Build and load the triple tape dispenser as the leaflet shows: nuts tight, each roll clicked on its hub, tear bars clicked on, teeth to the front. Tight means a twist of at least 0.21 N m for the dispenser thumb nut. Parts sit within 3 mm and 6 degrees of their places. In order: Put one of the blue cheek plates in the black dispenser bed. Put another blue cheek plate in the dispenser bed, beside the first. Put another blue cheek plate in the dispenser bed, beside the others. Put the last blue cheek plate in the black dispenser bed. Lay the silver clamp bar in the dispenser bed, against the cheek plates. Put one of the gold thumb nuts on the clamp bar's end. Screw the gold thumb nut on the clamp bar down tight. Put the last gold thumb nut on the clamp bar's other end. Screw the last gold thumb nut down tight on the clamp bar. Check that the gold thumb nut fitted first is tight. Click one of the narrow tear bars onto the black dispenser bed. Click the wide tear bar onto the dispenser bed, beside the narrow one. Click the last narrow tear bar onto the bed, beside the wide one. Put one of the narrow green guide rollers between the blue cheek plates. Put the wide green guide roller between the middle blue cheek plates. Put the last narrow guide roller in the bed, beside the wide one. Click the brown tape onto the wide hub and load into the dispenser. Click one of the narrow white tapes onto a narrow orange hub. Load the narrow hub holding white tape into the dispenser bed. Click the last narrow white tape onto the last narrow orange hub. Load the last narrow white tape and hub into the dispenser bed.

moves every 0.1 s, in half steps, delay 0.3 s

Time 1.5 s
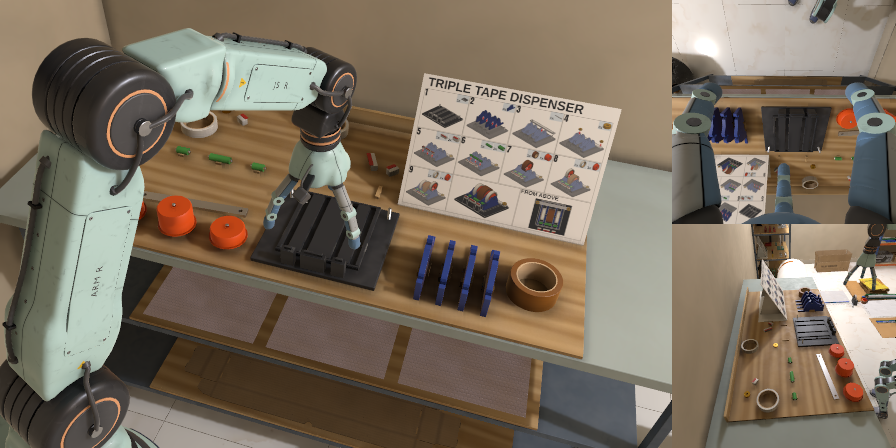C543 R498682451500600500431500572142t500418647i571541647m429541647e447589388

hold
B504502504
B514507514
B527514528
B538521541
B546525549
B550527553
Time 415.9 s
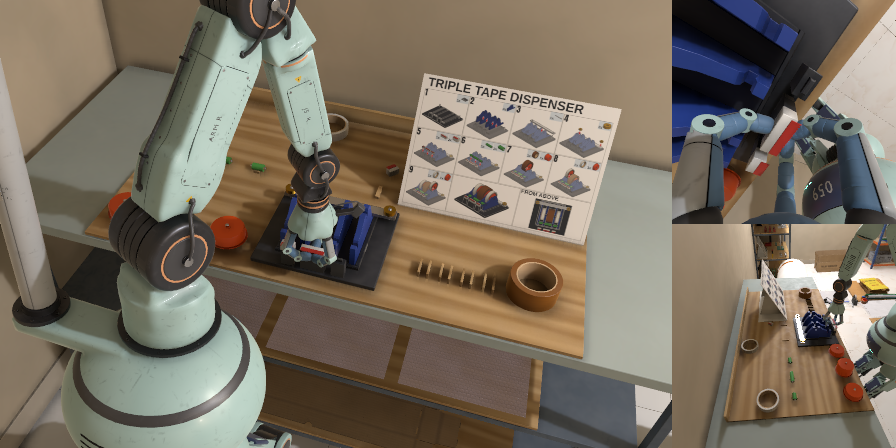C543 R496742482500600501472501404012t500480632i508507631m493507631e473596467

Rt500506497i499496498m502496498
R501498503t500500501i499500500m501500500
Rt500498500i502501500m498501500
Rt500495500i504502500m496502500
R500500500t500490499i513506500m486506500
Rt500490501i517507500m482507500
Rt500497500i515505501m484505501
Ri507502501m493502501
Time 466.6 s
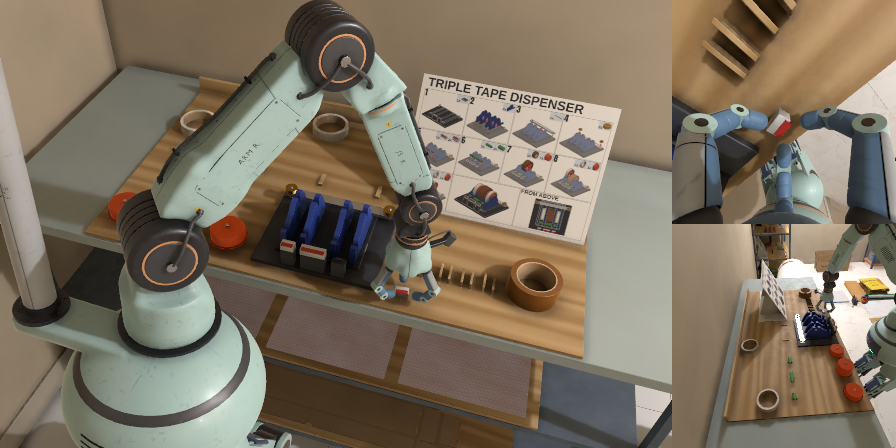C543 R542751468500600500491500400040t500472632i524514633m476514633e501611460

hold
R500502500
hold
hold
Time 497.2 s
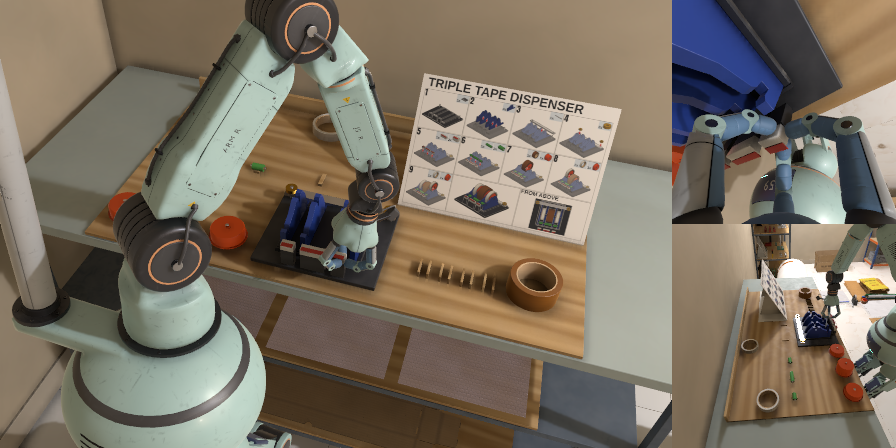C543 R511742479480598506508508401012t500482631i509505629m489506631e488602463

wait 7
R500504500t500504498i500500502m504495497
R499506502t500501500i499500500m501500500
R499506502t500498500i502501500m498501500
Rt500496500i504502500m497502500
R500502500t500492501i511506501m492504500
R500502500t500492502i513507504m491505501
Rt500498501i511506504
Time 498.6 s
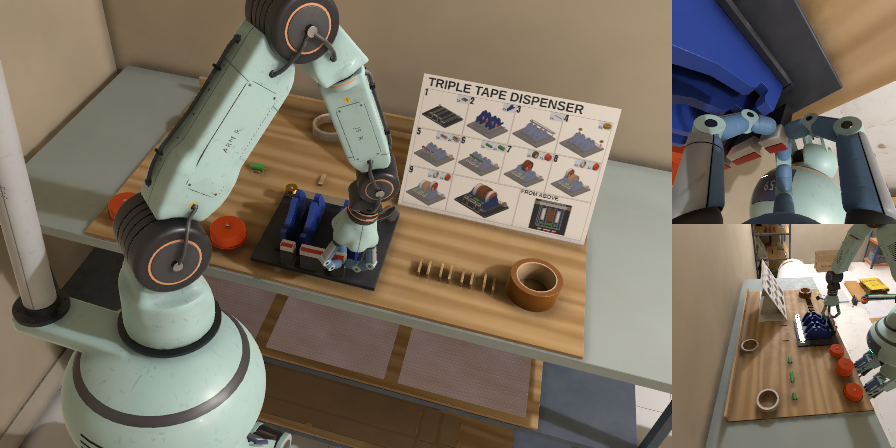C543 R511742479480598506508508401013t500481631i509505629m488507631e488602463

Ri505503502m497502501
Ri501501501
hold
hold
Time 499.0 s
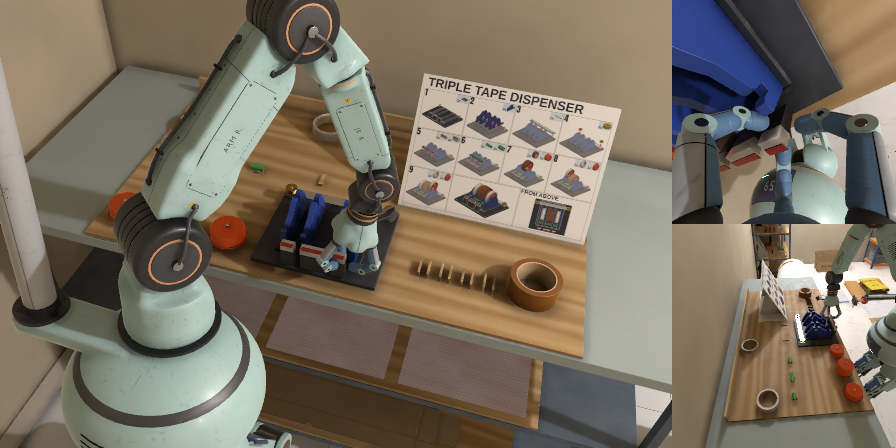C543 R511743479480598506508507401033t500473633i520511631m480511632e488603463

hold
R498498499499502497500
R498498499498504495500
R498498499498506493500
R498496499497508490500
R498496499496510488500
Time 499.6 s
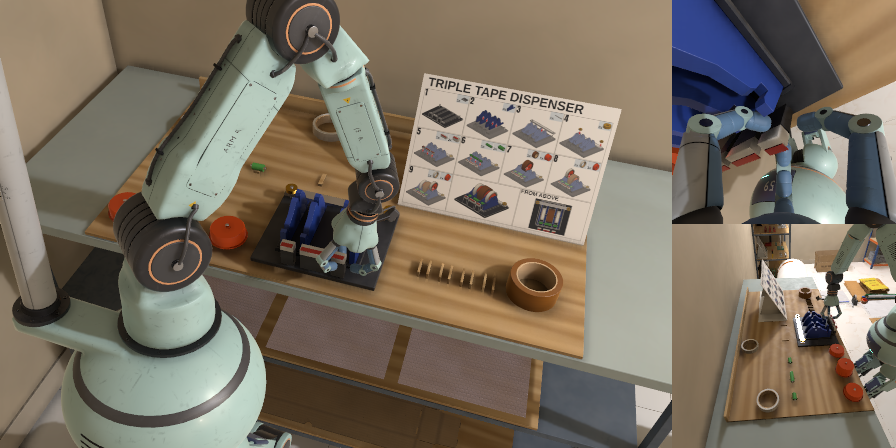C543 R511743479480598505508507401033t500476632i521512632m479512632e488602463

R496498501496508488500
R496498501497508490500
R496498499497510490500
R499496497496510488500
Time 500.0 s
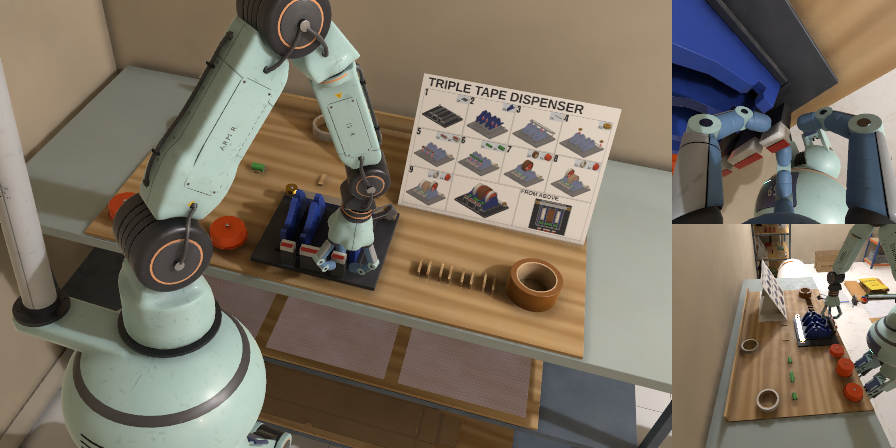C543 R511742478487599504502504400033t500476632i521512632m479512632e485601463

R496496499495508490500
R498496499496506492500
R500498500498504495500
hold
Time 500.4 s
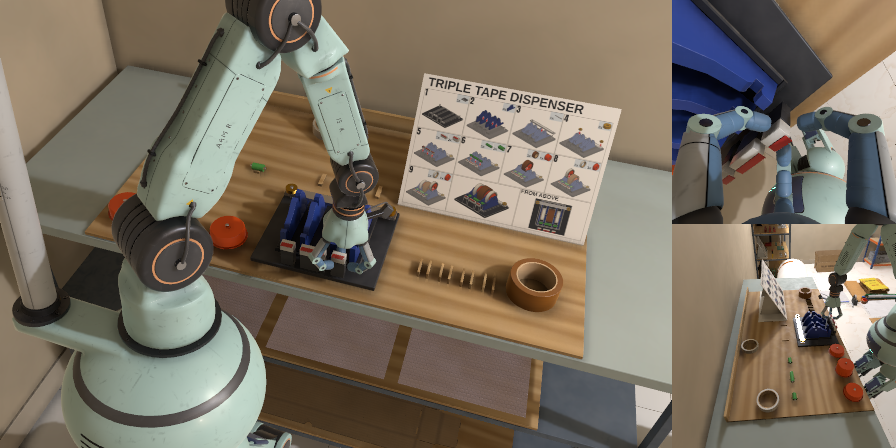C543 R510741478496600502496502400033t500476632i521512632m479512632e481599464

hold
hold
hold
hold
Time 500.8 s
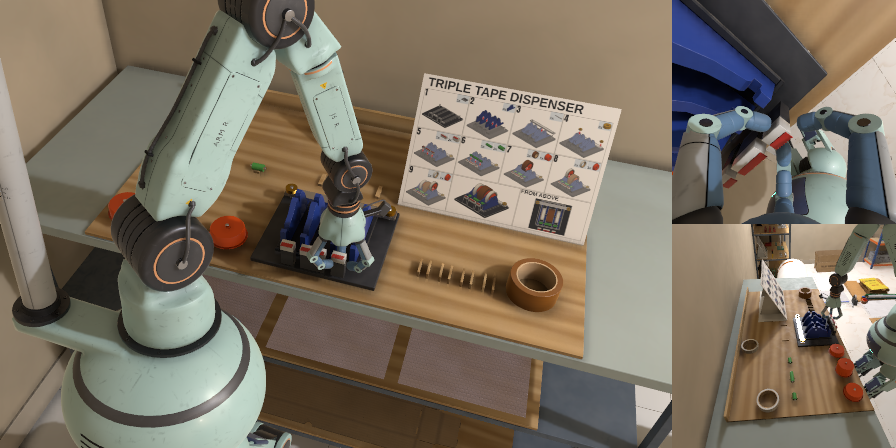C543 R510741478500600500493500400033t500476632i521512632m479512632e479598464

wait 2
R500502500
Rt500505500i496498500m504498500
R500502500
Ri496498500
Rt500498500i496498500m504498500
Rt500498500i496498500m504498500
Ri496498500
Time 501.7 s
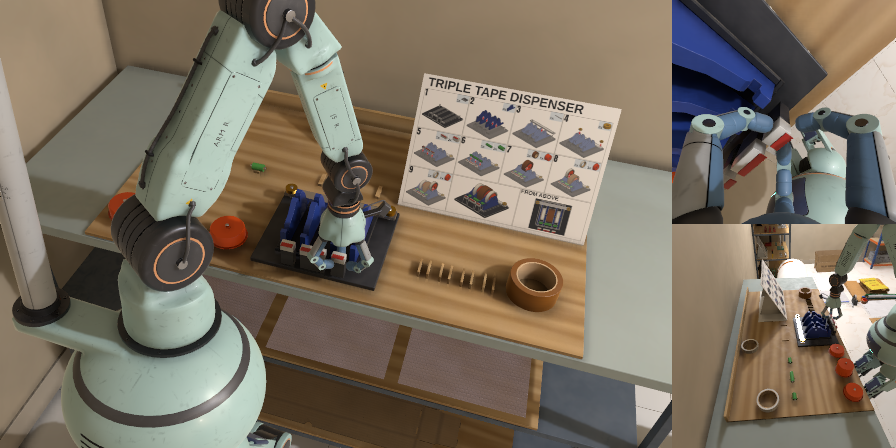C543 R510741478500600500493500400027t500479633i519511633m481511632e480598464

Ri496497500m504498500
Ri496497500m504498500
Ri498499500m504498500
Ri501500500m504498501
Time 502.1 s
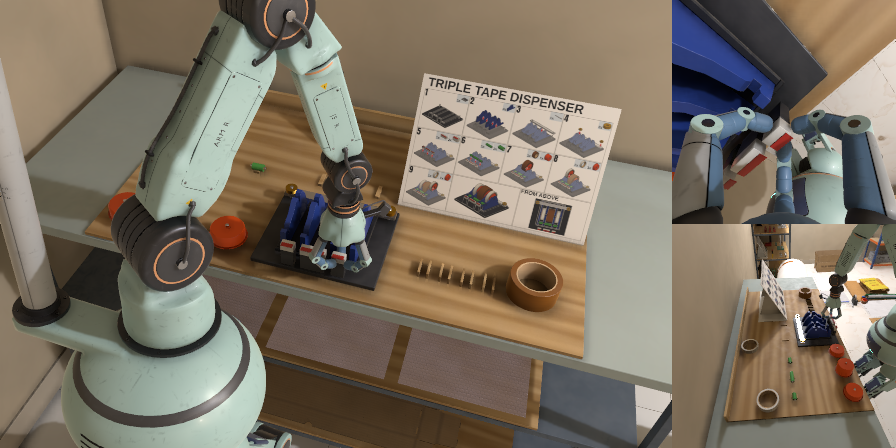C543 R510741478499600500493500400022t500477633i515509633m485509632e480598464

Ri501500499m504498500
Rm504497500
Rt500503499i497498498m502499498
Rt500506497i493497496m504497496
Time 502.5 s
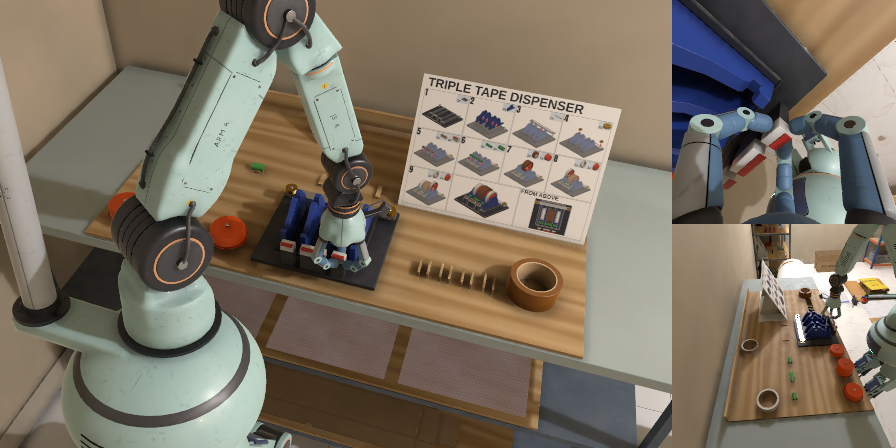C543 R510741478499600500493500400018t500477633i513508633m489507633e480598464

Rt500508496i490495494m507495493
Rt500508496
Rt500507497
hold
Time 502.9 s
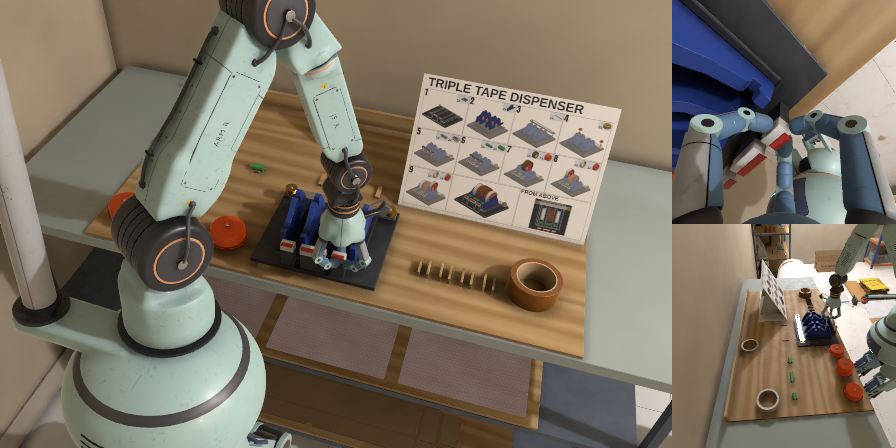C543 R510741478500600500493500400016t500478632i513507632m491506632e480598464

R497504501i493494496
R497506501
R500508500t500507496i493494495m507495495
R498510499t500508496i491493493m508494494
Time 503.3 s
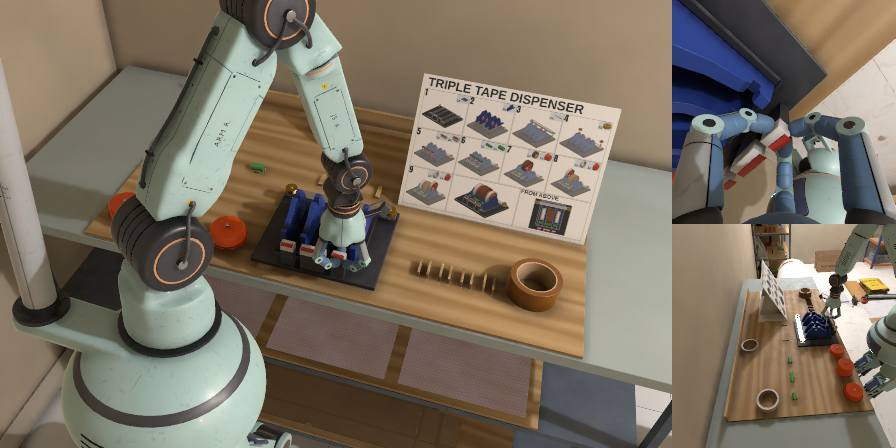C543 R510741478500600500493500400013t500479632i511507631m492506632e480598464

R498508499t500508496i490492493m509493493
R498506499500500500500
hold
R498508499
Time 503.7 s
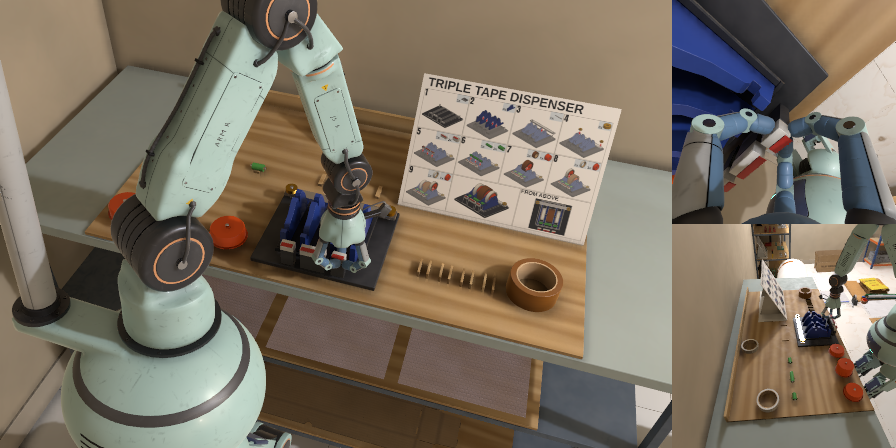C543 R510742478500600500493500400013t500480631i511508631m492506631e480599464

hold
hold
hold
hold
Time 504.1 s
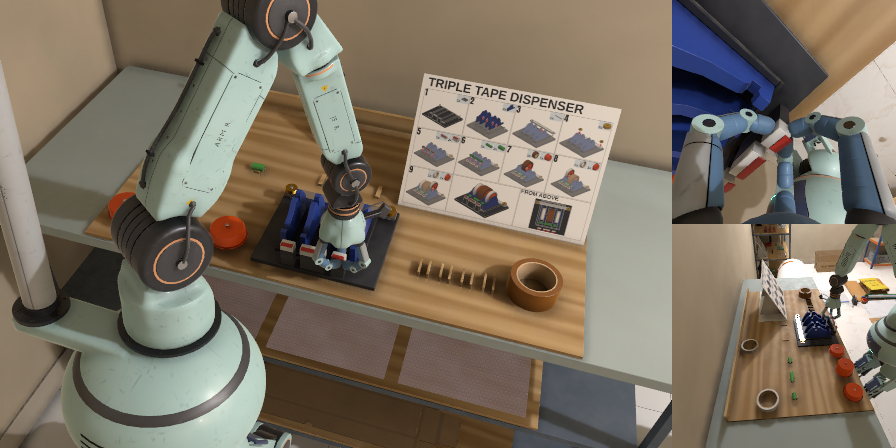C543 R510742478500600501493501400012t500480631i511507631m493506631e480599464

hold
R497510501
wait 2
R500502500
R498504499
R497504501
R497502501
R499500502
R499498502
hold
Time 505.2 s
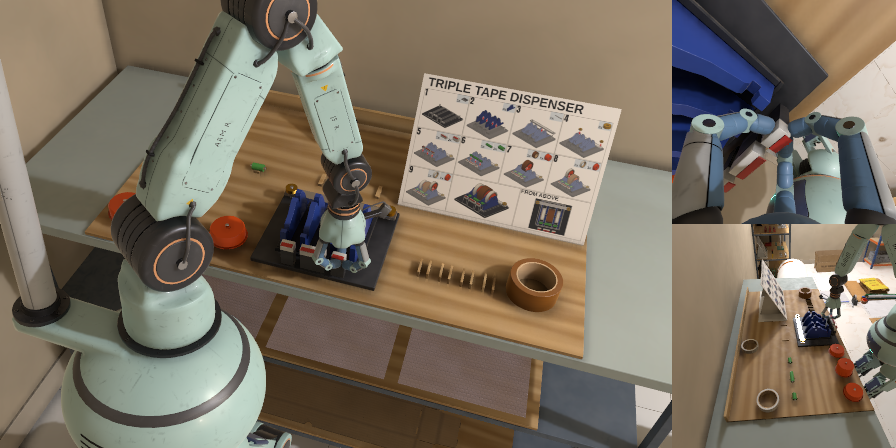C543 R510742478500600501493501400012t500480631i511507631m493506631e480599464

R499496502
hold
hold
hold
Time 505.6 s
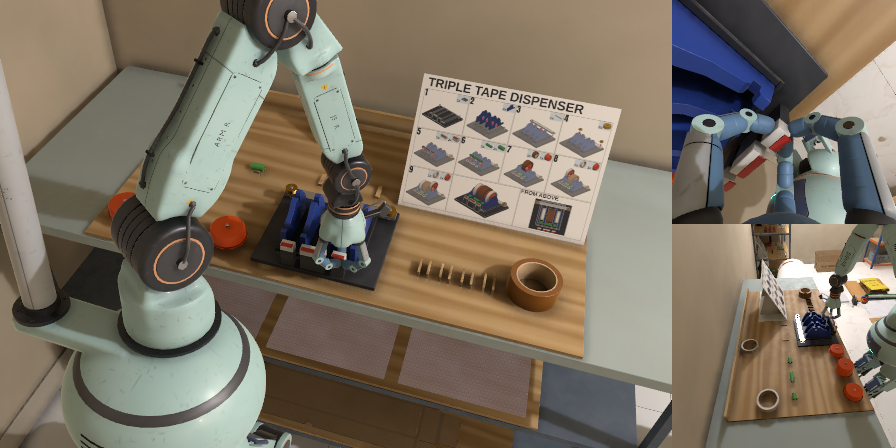C543 R510742478500600500493500400012t500480632i511507631m493506631e480598464

Rt500509495i491491493m508492493
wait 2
R500498500t500511493i488490490m510491490
Rt500512493i487490489
R498496499m511490489
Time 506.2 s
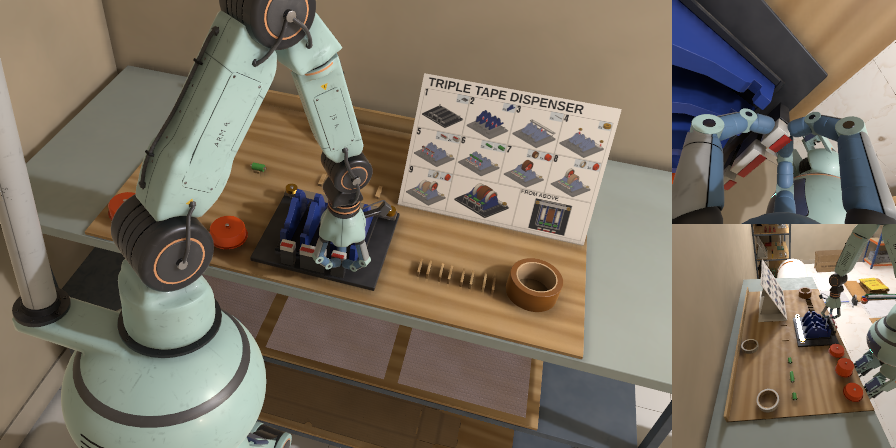C543 R510741478500600500493500400012t500480632i511507632m493506631e480598464

Rt500511494i489491491m510491491
R498496499t500512493i488491490m511490490
R500496500
hold
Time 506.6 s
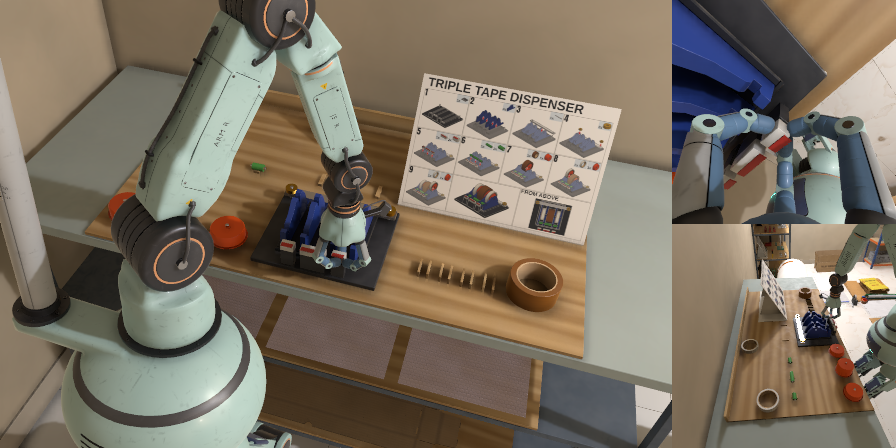C543 R510741478500600500493500400012t500480632i511506631m493505631e479598464

Rt500509495i492493494m507493493
Rt500508495i493494495m507493494
hold
hold
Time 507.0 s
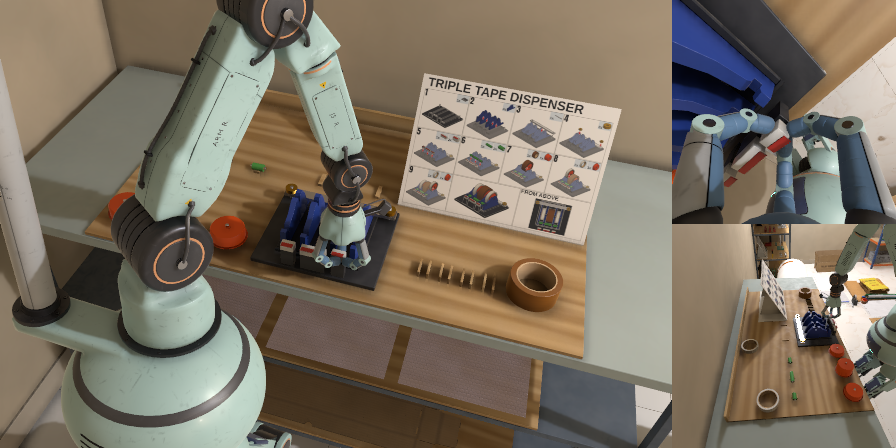C543 R510740478500600500493500400012t500480632i510506631m493505631e479598463

hold
R501502498501496503500
R501502498501494503500
R500502500501494503500
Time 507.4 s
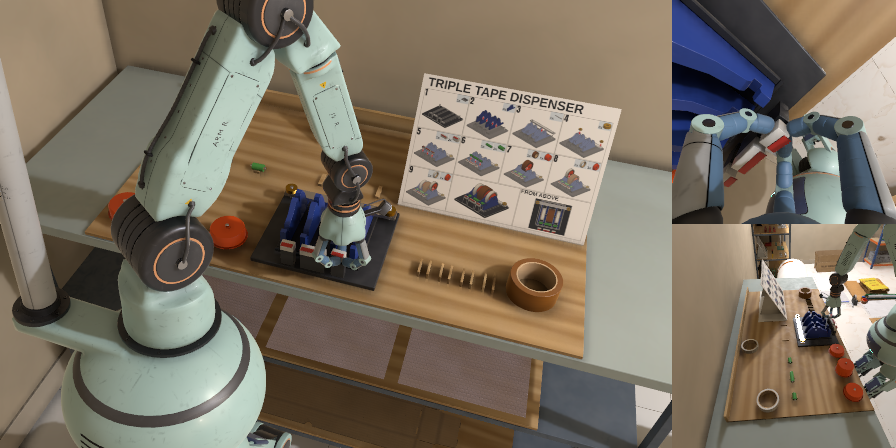C543 R510740478500600500493500400012t500480632i511506631m492505632e479598463

hold
R500502500499498502500
hold
hold
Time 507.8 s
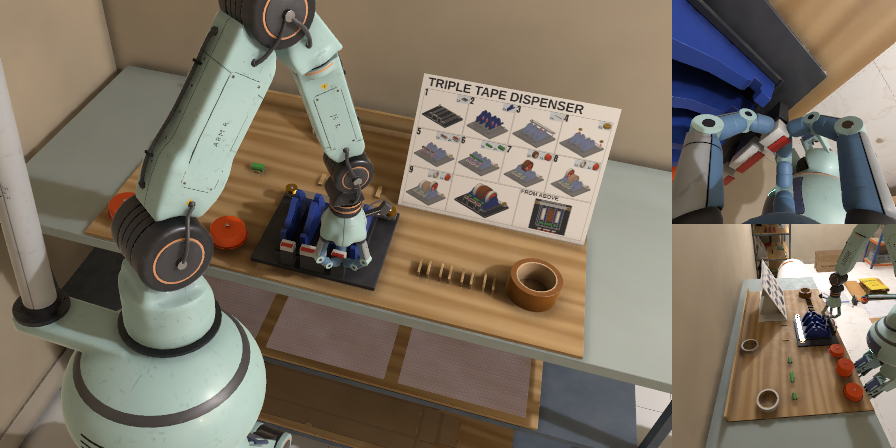C543 R510741478498600501496501400012t500480632i511506631m492505632e480598463

R500502500t500510494i491493493m509492492
Rt500511493i490492492m510491491
Rt500512493i488491491m512490490
hold
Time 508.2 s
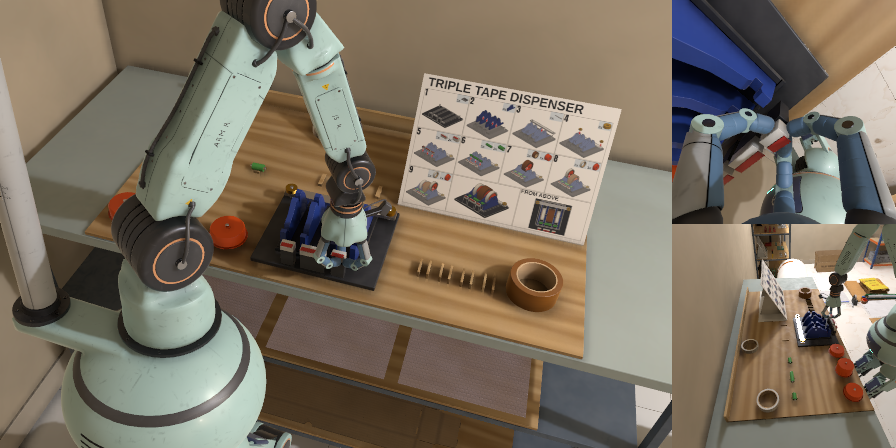C543 R510741478497600501497501400012t500480632i511506631m492505632e480598463

Rt500512493i489492492
Ri489493492
hold
hold
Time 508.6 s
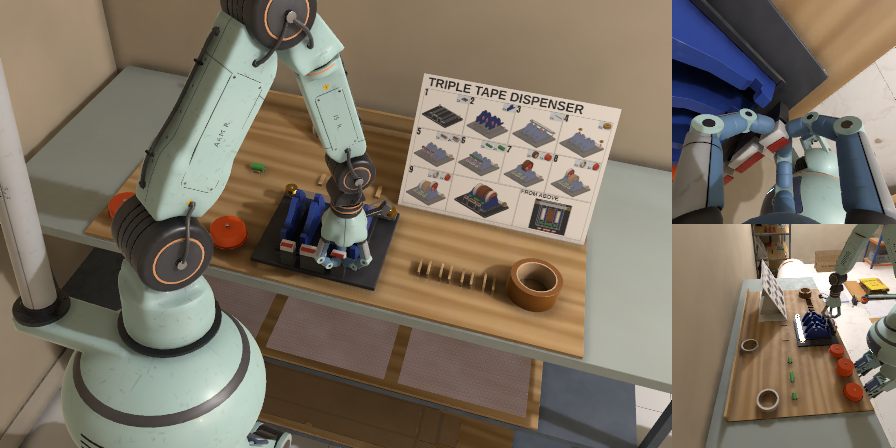C543 R511741478497600501497501400011t500480631i510505631m492505631e480598463

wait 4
R500502500499500502500t500511494i491494494m510491491
R500504500501498504500t500510494i492495495m509492492
R500502500500498506500t500510495i493495496m508492493
R500500500500498506500t500509495i493495496m507492493
R500502500500496506500t500508496i495496497m505493495
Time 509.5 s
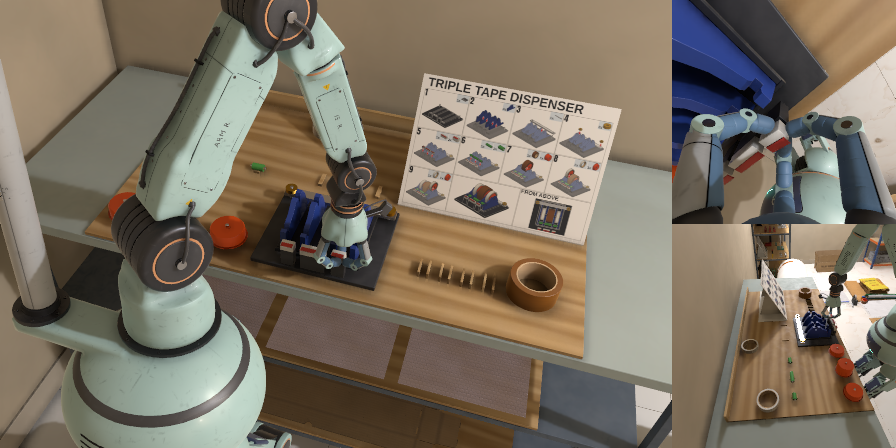C543 R511741478496600501497501400011t500480631i510505631m492505632e480598463

R500502500500496506500t500506497i497498498m504495496
R500502500501498504500m505494496
Rm505494495
Ri497497498
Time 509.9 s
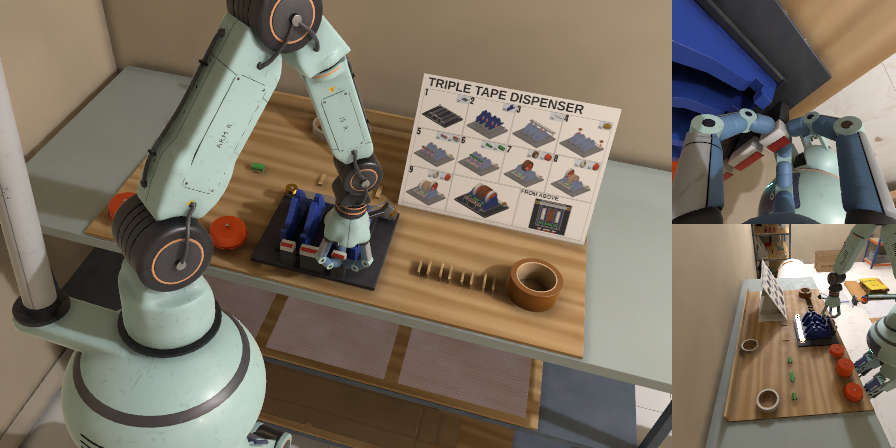C543 R511741478492600501500501400012t500480632i510506632m492505632e482599464

R500502500
hold
R500504500
hold
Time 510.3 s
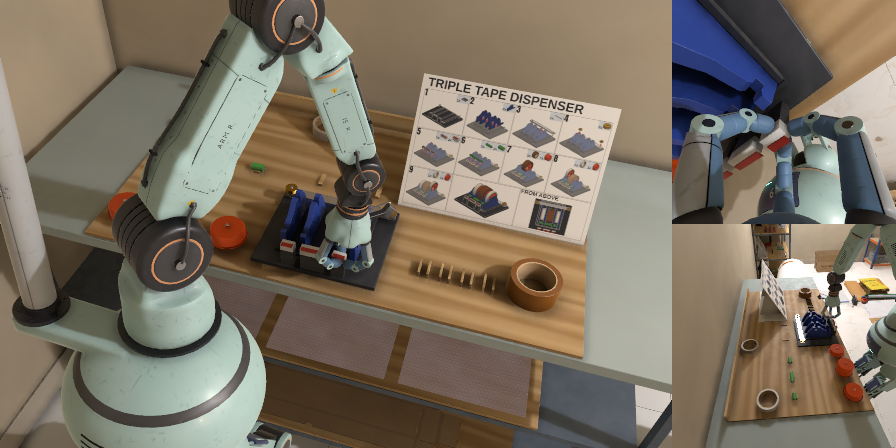C543 R511741478490600501500501400013t500480632i511506632m491505632e483600464

hold
Rt500507496i496497498m506494495
Rt500508495i495496497m507493494
hold
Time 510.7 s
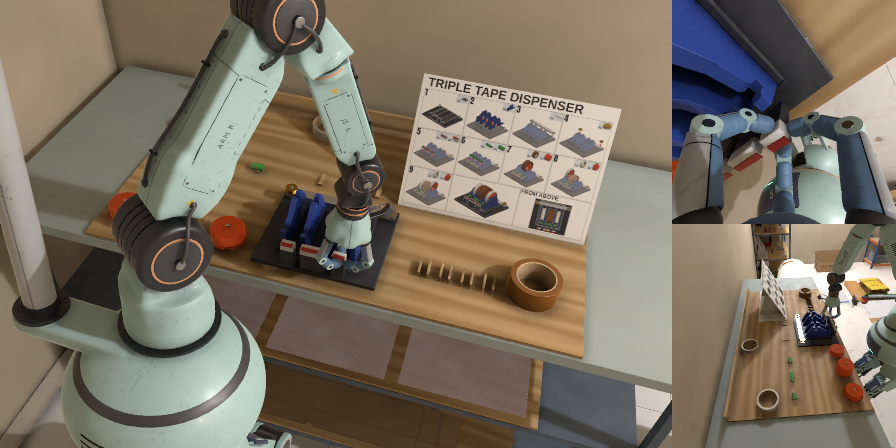C543 R511742478490600501500501400013t500480632i511506632m491505632e483600464

hold
hold
hold
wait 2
R498504499t500511494i490494494m511490490
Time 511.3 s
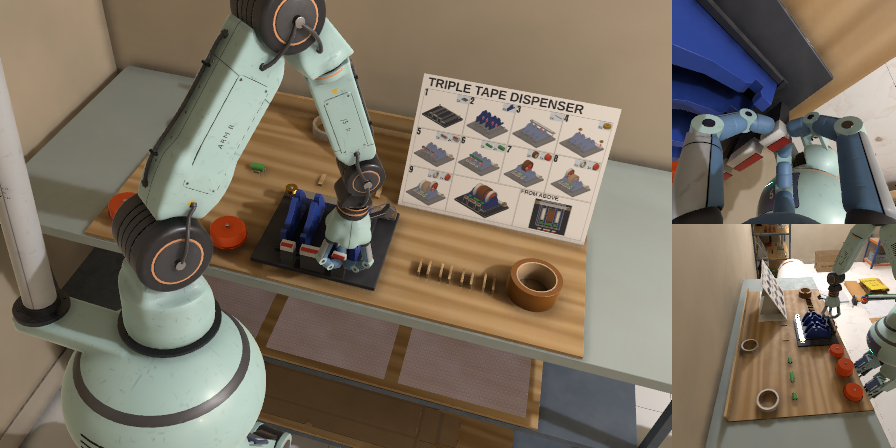C543 R511742478490600501500501400012t500480631i510506631m491505632e483600464

R498508499t500512493i489493492m512490488
R498510499
hold
R498510499i491494494
hold
R498510499
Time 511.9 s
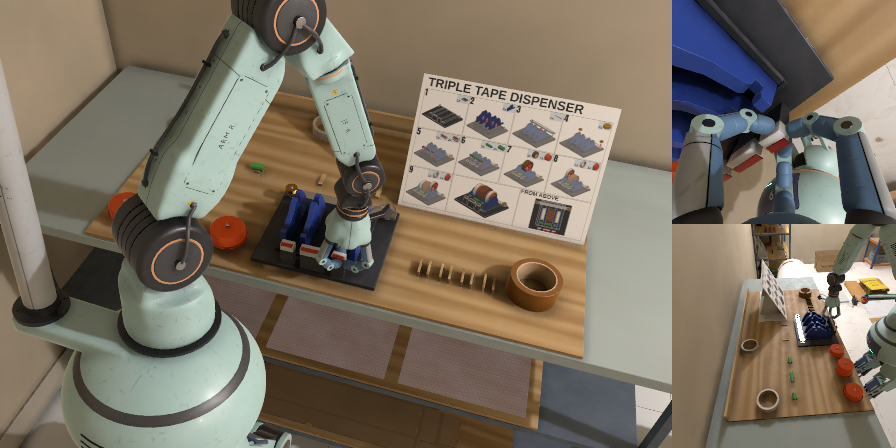C543 R511742478490600501500501400011t500480630i509505630m492505631e483600464

hold
R498512499
hold
Rt500511496i488493492m513492490
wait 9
R498512499
hold
hold
R500504500t500509497i490494493m511492492
R499508497t500508498i491494495m510493493
Ri491495494
R496508499t500507498i492495495m509494494
R496506499
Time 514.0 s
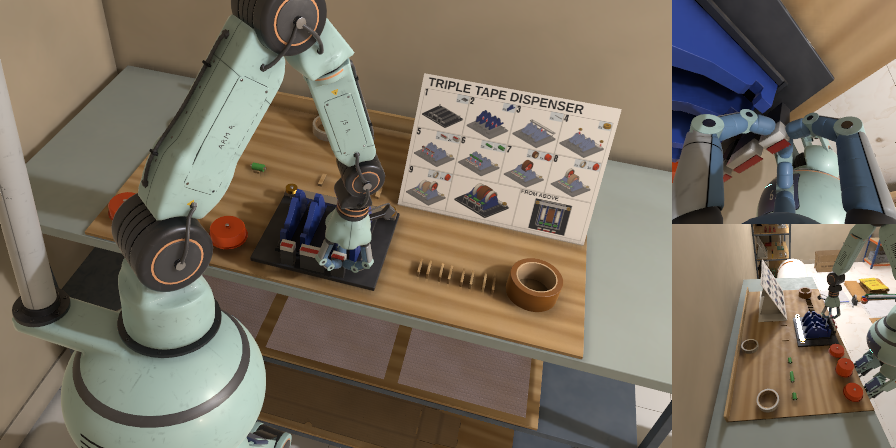C543 R511742478490600501500501400011t500481630i509506630m492506631e483600464

R497504497m508494494
R497502497i493496496
hold
R496502499
Rt500507497
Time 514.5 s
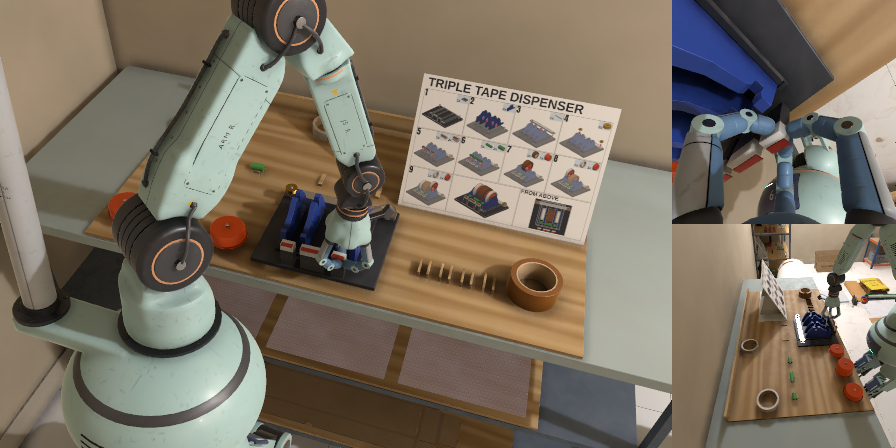C543 R511742478490600501500501400011t500480631i509505630m492506631e483600464

hold
hold
Rm507494494
hold
hold
hold
R496500499
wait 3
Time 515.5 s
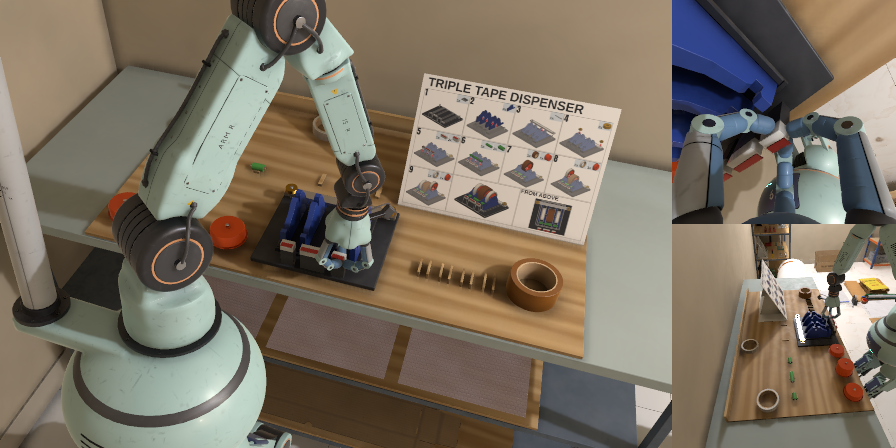C543 R511742478490600501500501400011t500480631i510506631m492506631e483600464

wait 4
R499500497
R499498497
hold
R500498500
hold
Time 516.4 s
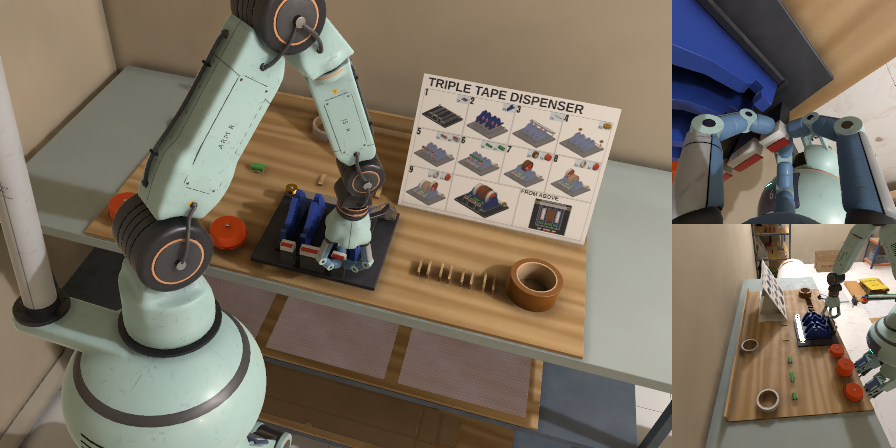C543 R511742478490600501500501400012t500480631i510506631m492506631e483600464

hold
Rt500505497i495497497m505496497
hold
hold
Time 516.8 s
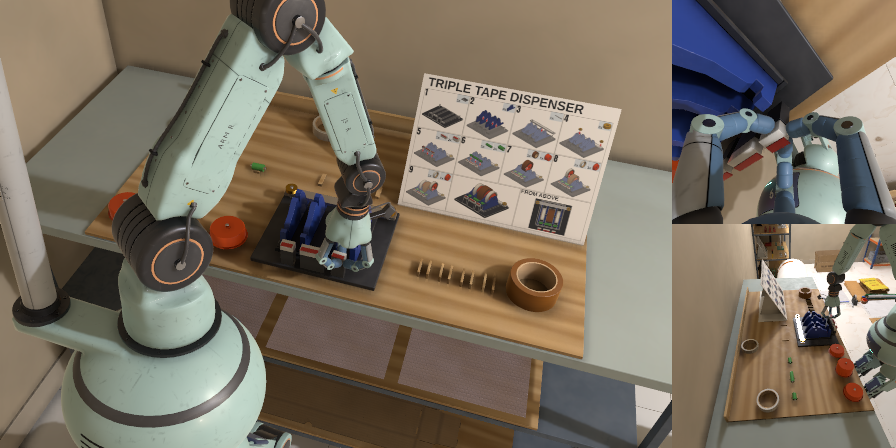C543 R511742478490600501500501400012t500480632i510506631m492506631e483600464

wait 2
Rt500503499i498499498m503498498
Rt500499500i499500500m501500500
Rt500498500i502501500m498501500
Rt500496500i503502500m496502500
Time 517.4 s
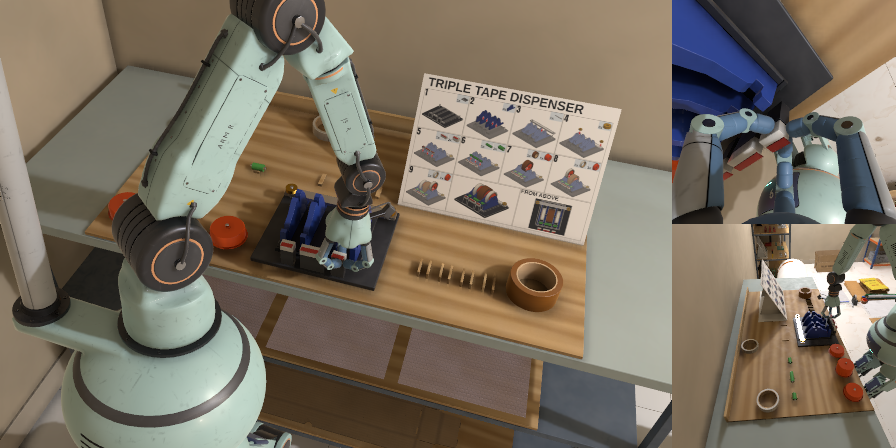C543 R511742478490600501500501400012t500480632i510506631m492506632e483600464

Rt500490500i512507500m486508499
R500502500t500488501i515508500m483509499
Rt500494501i512506501m487506500
R500500500t500501500i506503501
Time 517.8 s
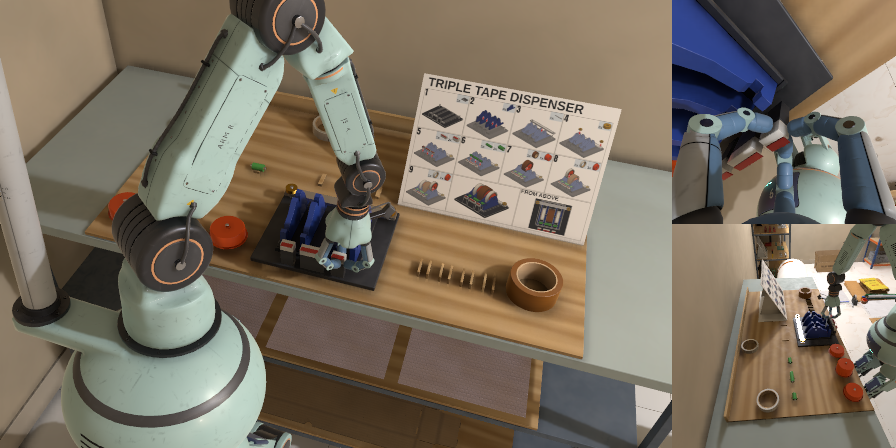C543 R511742478490600501500501400016t500477632i511507631m490507632e483600464

hold
Rm500500501
hold
hold
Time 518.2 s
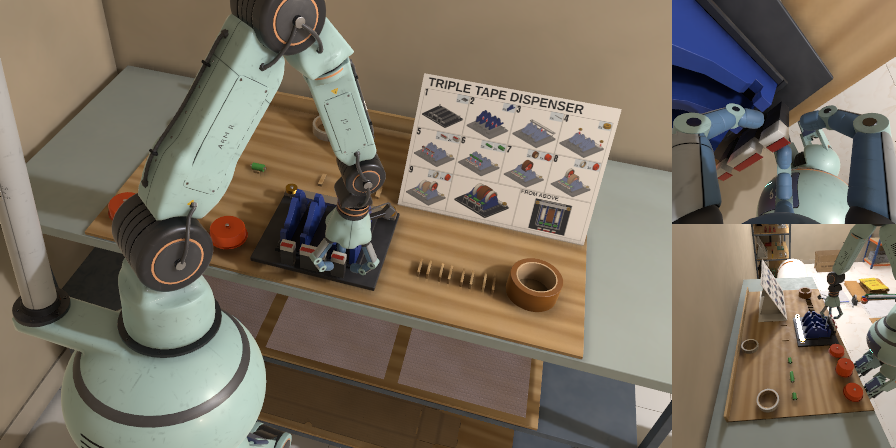C543 R511742478490600501500501400043t500468633i525514632m475514632e483600464

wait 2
R498500499501504498500
R498500499499510497500
R496500499499514496500
R496500501500516494500
